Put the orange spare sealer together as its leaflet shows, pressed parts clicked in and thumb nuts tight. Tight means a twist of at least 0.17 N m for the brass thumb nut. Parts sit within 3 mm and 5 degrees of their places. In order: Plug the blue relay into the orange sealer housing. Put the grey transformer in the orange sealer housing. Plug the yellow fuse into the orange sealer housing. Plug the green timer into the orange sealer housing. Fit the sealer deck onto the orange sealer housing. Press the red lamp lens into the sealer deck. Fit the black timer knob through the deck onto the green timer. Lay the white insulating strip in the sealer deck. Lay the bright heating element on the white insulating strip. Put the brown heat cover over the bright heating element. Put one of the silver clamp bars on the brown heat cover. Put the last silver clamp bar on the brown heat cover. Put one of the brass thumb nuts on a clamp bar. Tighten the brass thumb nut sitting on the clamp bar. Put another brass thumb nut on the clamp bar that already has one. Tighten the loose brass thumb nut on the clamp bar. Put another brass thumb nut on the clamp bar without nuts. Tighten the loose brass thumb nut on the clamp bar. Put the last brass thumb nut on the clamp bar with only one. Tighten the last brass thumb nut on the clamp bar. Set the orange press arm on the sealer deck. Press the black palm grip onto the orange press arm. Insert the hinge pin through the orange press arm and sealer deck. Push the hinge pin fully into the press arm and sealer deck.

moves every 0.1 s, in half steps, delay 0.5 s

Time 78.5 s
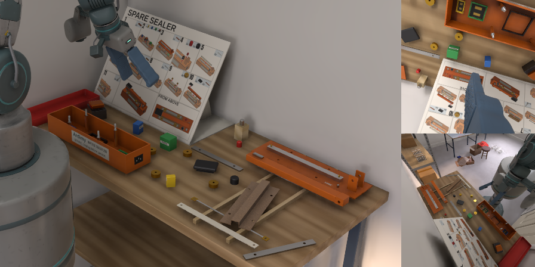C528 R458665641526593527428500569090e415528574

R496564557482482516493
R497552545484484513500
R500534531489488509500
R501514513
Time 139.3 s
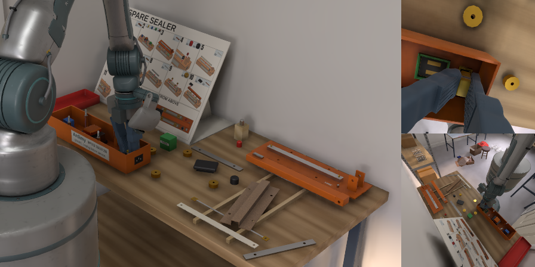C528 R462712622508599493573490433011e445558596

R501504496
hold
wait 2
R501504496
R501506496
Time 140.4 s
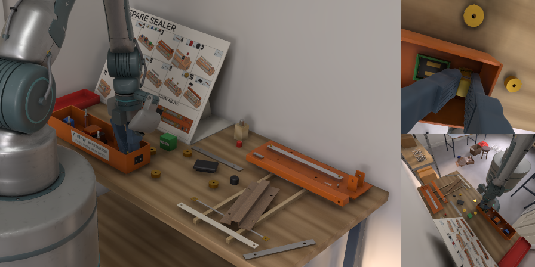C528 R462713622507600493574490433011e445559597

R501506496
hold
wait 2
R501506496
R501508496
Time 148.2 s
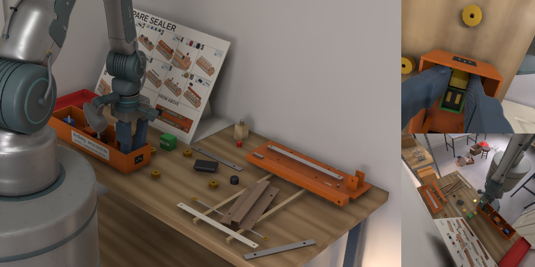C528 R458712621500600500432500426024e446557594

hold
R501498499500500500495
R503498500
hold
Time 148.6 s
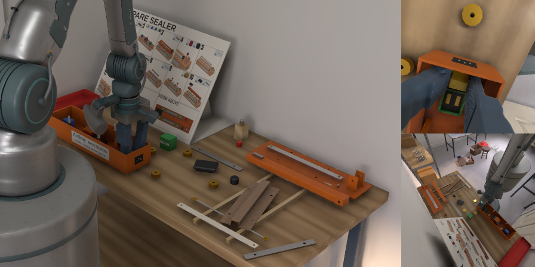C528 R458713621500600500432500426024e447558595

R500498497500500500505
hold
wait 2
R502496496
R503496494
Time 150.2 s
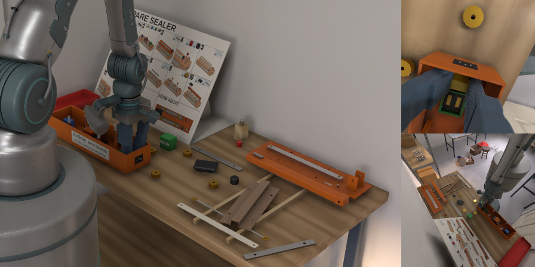C528 R459713621500600501433501426021e447558595

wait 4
R502500496
R502504496
R502506496
R502508496
R502510496
R502514496
R502516496
R502518496
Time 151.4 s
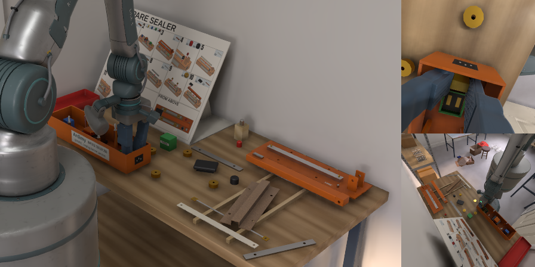C528 R459714621500600501433501426020e447558595

hold
R500518497
hold
hold
R500516497
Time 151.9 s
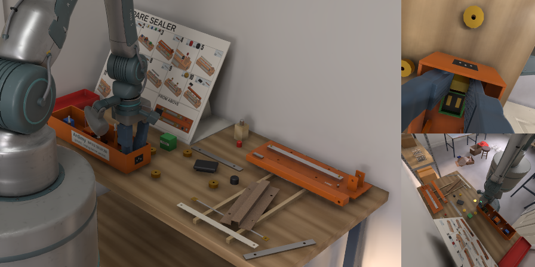C528 R459714621500600501433501426020e447558595

R502512496
R502508496
R502504496
R502498496
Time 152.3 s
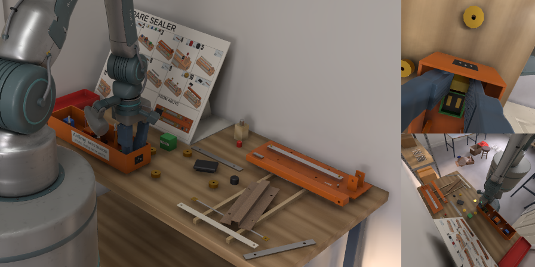C528 R459714621500600501432501426020e447559595

R500494494
R500492494
R500490494
hold
hold
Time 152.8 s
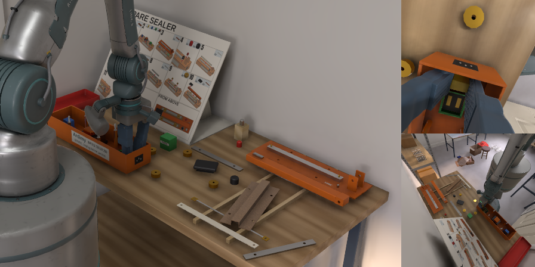C528 R459714621500600501433500426020e447558595

hold
R500494497
hold
hold
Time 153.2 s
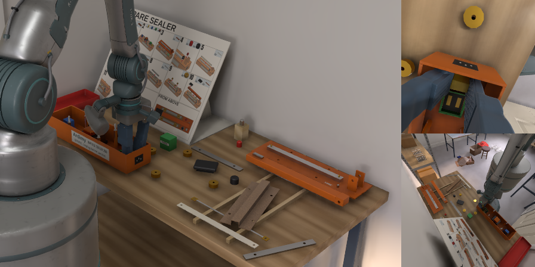C528 R459713621500600501433500426020e447558594

R500492497
hold
hold
hold
R500492497
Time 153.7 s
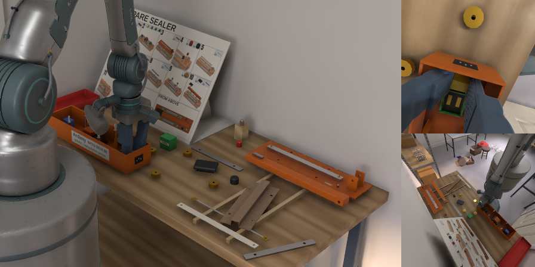C528 R459713621500600500433500426020e447558594

hold
hold
R500492497
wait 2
R500492497
R500492497
R500490497
R500490497
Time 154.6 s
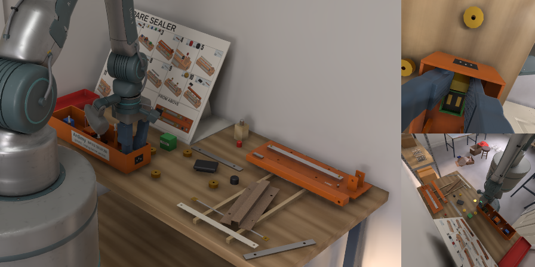C528 R459713621500600500432500426020e447557594

R500492497
R500494497
hold
R499496499
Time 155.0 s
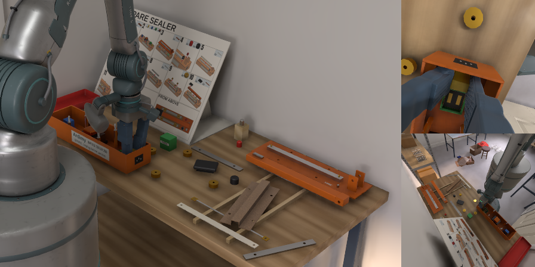C528 R459712621500600500432500426020e447556593

hold
hold
R500498497501500501500
R500500497503500503500
R500500497504500504500
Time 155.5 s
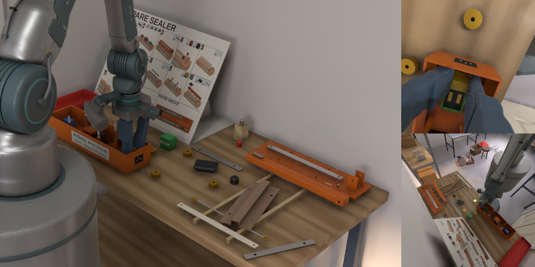C528 R459711621500600500432500426020e446556593

R500500497504500504500
R500500497
R500500497503500503500
hold
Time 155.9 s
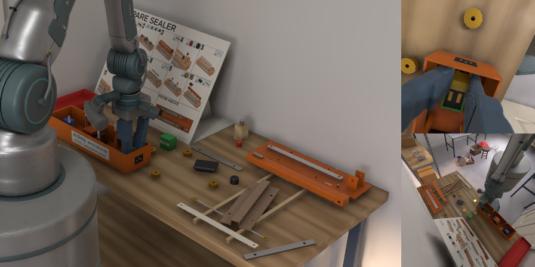C528 R459711621500600501432500426020e447556593

hold
hold
R499502499
R499508499
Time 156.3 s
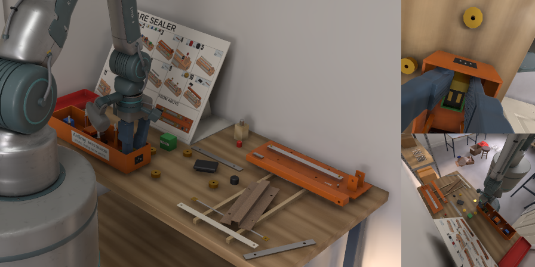C528 R459711621497600503432500426020e448556592

hold
hold
hold
R497504497
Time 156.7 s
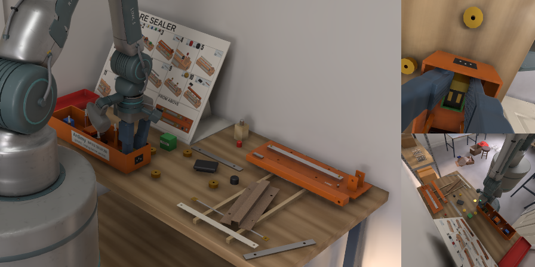C528 R459711621496600503432500426020e449556592

R497506497
hold
hold
hold
R499506499
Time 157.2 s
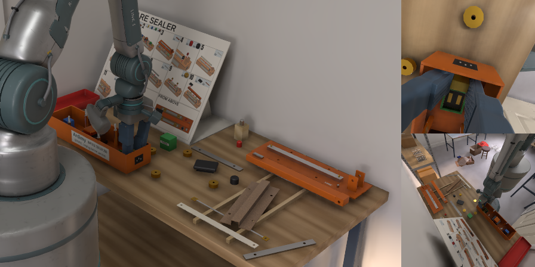C528 R459712621496600504432500426020e449557593

hold
R499508499
R499510499
R499512499
R499512499
R499516499
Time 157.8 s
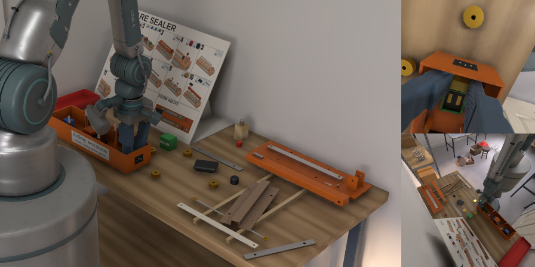C528 R459713621497600504432501426020e449557593

R499518499
R499520499
R500522497
hold
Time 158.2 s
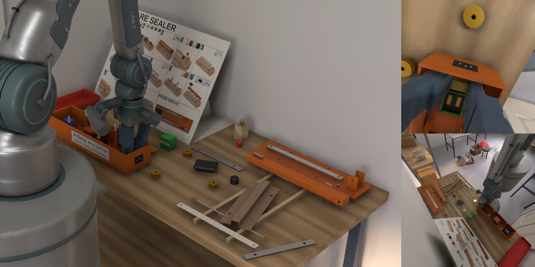C528 R459714621497600504432500426020e449558594

hold
R499520499
R499516499
R497512497
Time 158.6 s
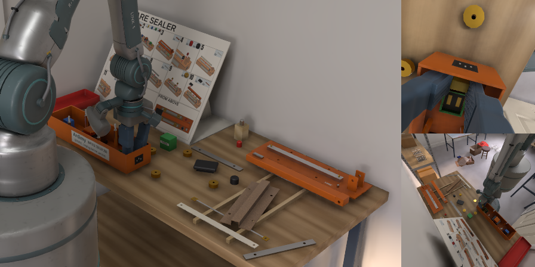C528 R459714621497600504433501426020e449558594

R499508496
R499504496
R499500496
R499498496
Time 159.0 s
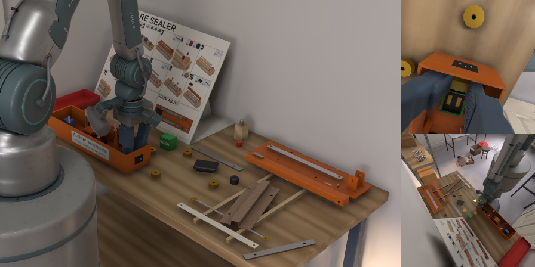C528 R459714621497600504433501426020e449558594

R499496496
hold
hold
R499494496
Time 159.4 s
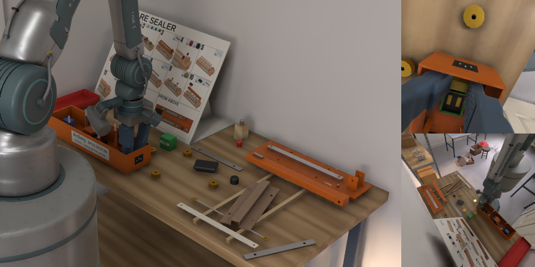C528 R459714621496600504433500426020e449558594

R499492496
hold
hold
R500492497
R500490497
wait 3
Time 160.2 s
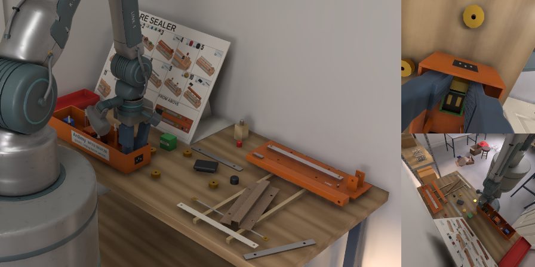C528 R459714621496600504433500426020e449558594

R500490497
R500488497
R500486497
R499488496
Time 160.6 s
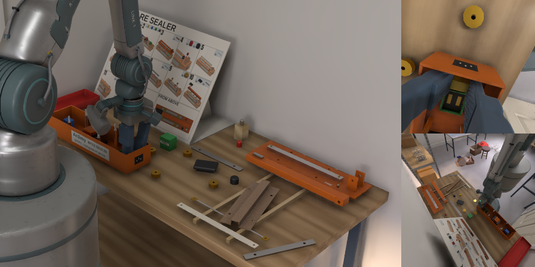C528 R459713621496600503433500426020e449558593

R500490497
R499494499
R499496499
hold
hold
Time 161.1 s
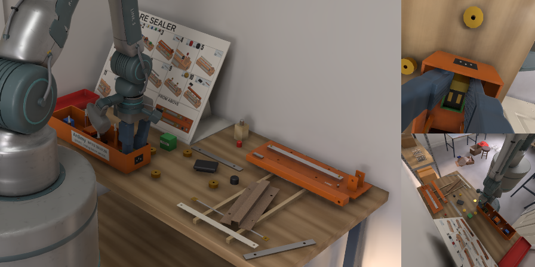C528 R459711621496600504432500426020e449556592

R500500497
R500502497
R501506499
R500508500
R499510499
R500510497
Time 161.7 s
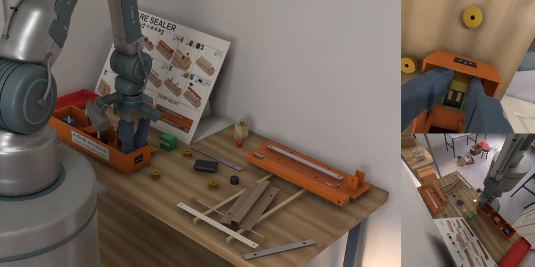C528 R459711621496600503433500426020e448556592

R500512497
R499514499
R499514499
R499514499
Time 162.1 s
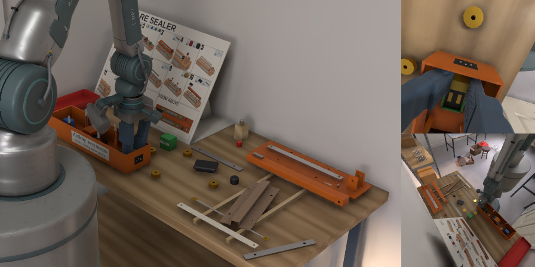C528 R459712621496600503432500426020e449557593

R499520499
R499524499
R499528499
R500532497
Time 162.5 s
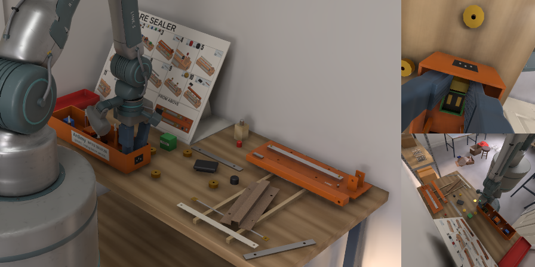C528 R459714621496600504432500426020e449558594

R500534497
R500534497
hold
hold
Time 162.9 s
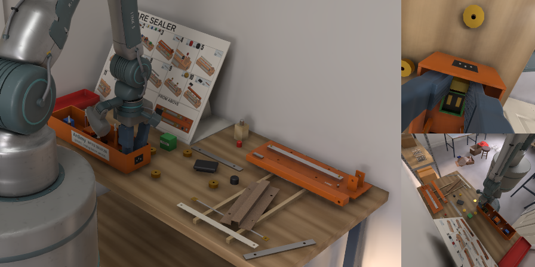C528 R459714621497600504433501426020e449559594

R500526497
R500522497
R499518499
R499512499
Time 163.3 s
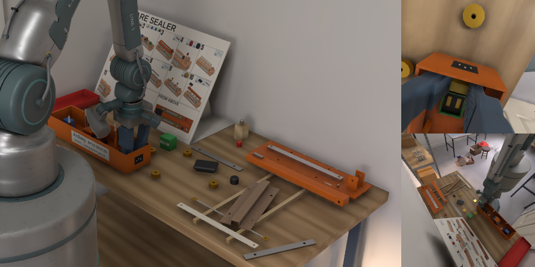C528 R459715621497600504432501426020e450559595

R499508499
R499502499
R500496497
R500492497
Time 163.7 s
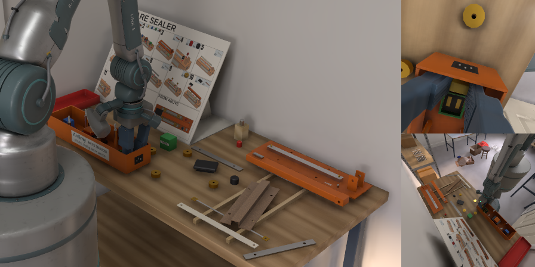C528 R459715621497600504433501426020e450559595

R500490497
R500488497
hold
hold
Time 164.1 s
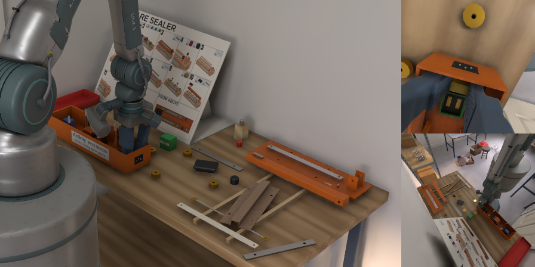C528 R459715621496600503432500426020e450559594

hold
R500492497
hold
hold
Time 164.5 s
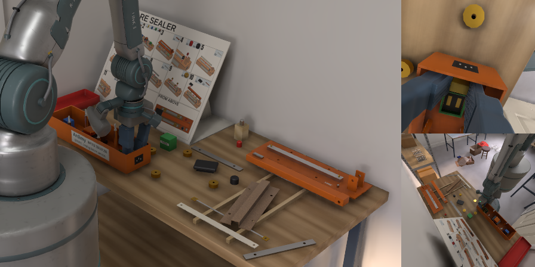C528 R459714621496600503433500426020e449558594

hold
hold
hold
R499494499
R499492499
